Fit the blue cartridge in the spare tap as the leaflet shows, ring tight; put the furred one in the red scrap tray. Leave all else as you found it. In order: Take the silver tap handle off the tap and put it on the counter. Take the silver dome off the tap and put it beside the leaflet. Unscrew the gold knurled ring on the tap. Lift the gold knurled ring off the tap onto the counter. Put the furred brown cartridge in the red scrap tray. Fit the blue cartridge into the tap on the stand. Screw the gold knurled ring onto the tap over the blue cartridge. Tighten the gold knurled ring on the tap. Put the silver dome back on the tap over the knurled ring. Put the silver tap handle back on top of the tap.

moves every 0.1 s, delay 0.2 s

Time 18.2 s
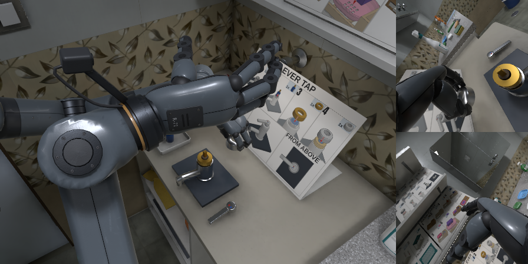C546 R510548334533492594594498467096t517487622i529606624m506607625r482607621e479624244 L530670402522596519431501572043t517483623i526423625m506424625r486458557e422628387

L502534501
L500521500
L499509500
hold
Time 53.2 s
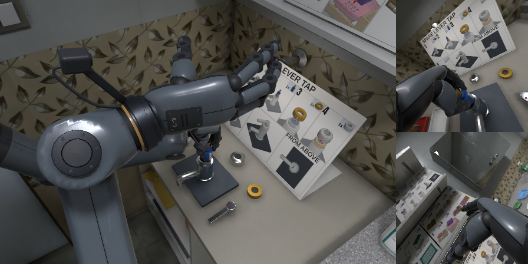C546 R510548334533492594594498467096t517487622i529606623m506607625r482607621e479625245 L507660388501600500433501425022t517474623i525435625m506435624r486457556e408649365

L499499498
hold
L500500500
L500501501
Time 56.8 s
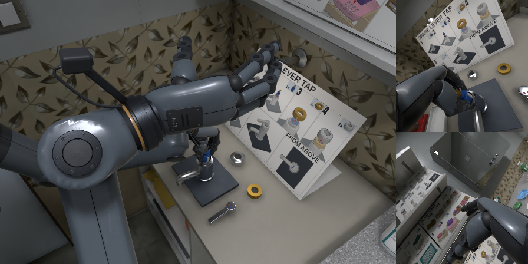C546 R510548334533492594594498467096t517487622i529606623m506607625r482607621e479625245 L506664388498600498433497426022t516474623i525435625m506435624r486457556e407649364

L500501500
L500501499
L500502499
L500502500
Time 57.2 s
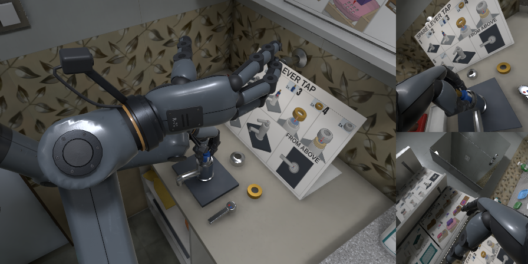C546 R510548334533492594594498467096t517487622i529606623m506607625r482607621e479625245 L506665388497600497433496426022t516474623i525435625m506435624r486457556e407649364

L500502500500500501500
hold
L500501499
L500502499
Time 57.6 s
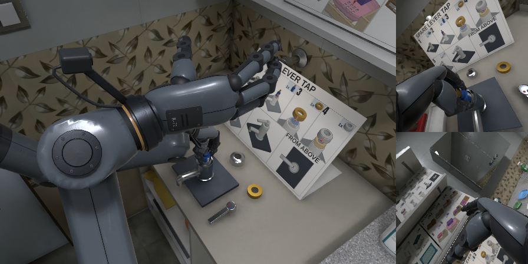C546 R510548334533492594594498467096t517487622i529606623m506607625r482607621e479625245 L506666388496600497433495425022t516474623i525435624m506435624r486457556e408649364

L500502500
L500502500
hold
L500503500
hold
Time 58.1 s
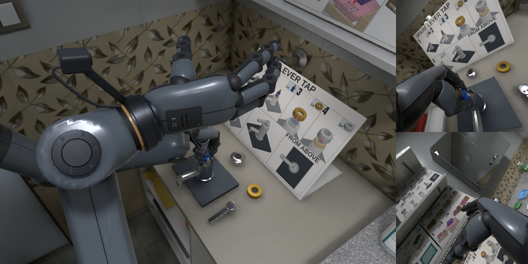C546 R510548334533492594594498467096t517487622i529606623m506607625r482607621e479625245 L506666388496600497433496426022t516474623i525435624m506435624r486457556e407649364

L500502499500500501500
hold
L500500500500500500500
hold
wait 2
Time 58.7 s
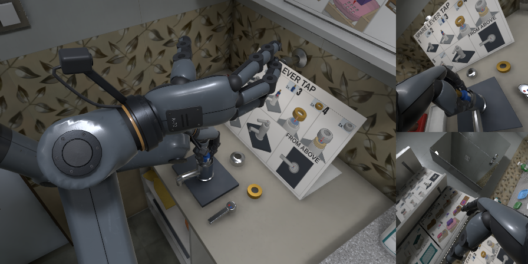C546 R510548334533492594594498467096t517487622i529606623m506607625r482607621e479625245 L506666388496600498433496425022t516474623i525435624m506435624r486457556e407649364

hold
Lt503485497m500505499
Lt501493499i500504499m500502500
L500499500t499500500i500499500m500499500
Lt500501500
Lt500501500i500499500m500498500
Lt500502500i500498500m500498500
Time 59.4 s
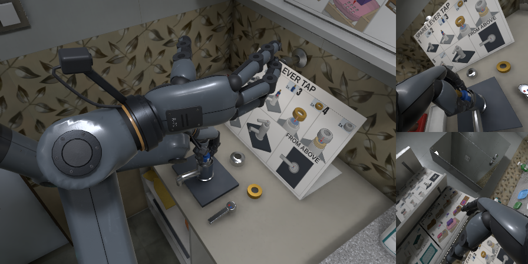C546 R510548334533492594594498467096t517487622i529606623m506607625r482607621e479625245 L506666388496600498433496426025t516475624i525434625m506434624r486457556e407649364

L500499500t500503500i500497500m500497500
L500495500t500508500i501490500m500491500r500502504
L500489500t500513500i501486500m500486500r500501505
L501480500t501513500i501485500m500485501r500500506
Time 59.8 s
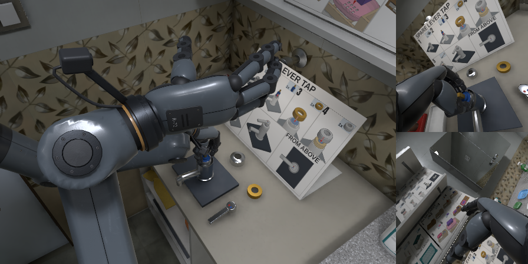C546 R510548334533492594594498467096t517487622i529606623m506607625r482607621e479625245 L506665388496600498433496425030t516478624i526431625m506431624r486457556e408649364

L503475499500501500500m500490500r500501506
L513481495500504499500m500495500
L525491490501508498500r500501503
L538503485501512497500
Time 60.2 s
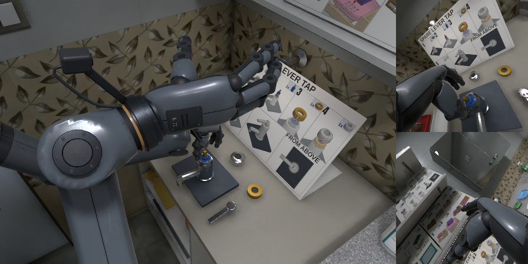C546 R510548334533492594594498467096t517487622i529606623m506607625r482607621e479625245 L507657388497600498432496426060t517492624i527415625m506415625r487459564e413647365

L547512483501514496500r500500501
L550520482501515497500
L547527482500515498500
L541535483500515499500
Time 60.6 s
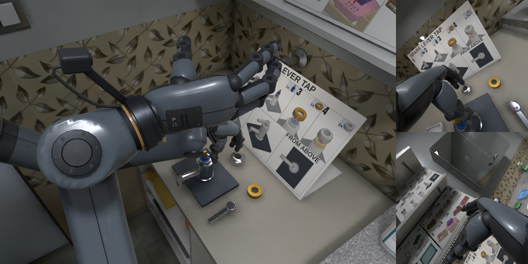C546 R510548334533492594594498467096t517487622i529606623m506607625r482607621e479625245 L525659381500600500420500440062t517493624i527414625m506414624r487460566e423643365

L534540486500514499500
L521538492500511499500
L509532496500508499500
L503518498
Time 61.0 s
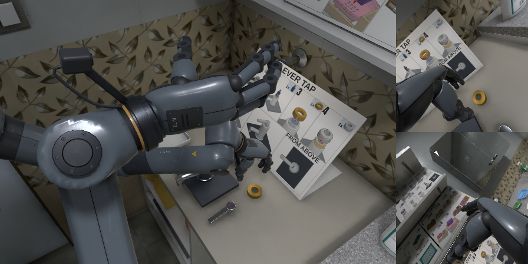C546 R510548334533492594594498467096t517487622i529606623m506607625r482607621e479625245 L542675374500600499409500459062t517493624i527414625m506414624r487460566e431639363

L500506499
L499501500
hold
hold
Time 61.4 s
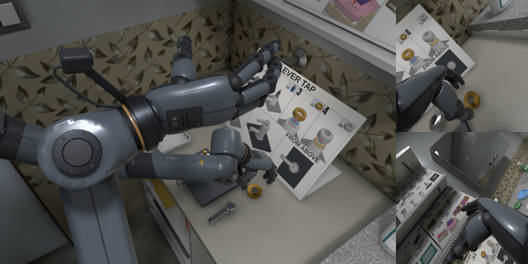C546 R510548334533492594594498467096t517487622i529606623m506607625r482607621e479625245 L543681374501600500407500463062t517493624i527414625m506414624r487460566e430639362

hold
L500508499t500496500i500505500m500505500
L500516498
L500518498t500496500i500505500m500505500
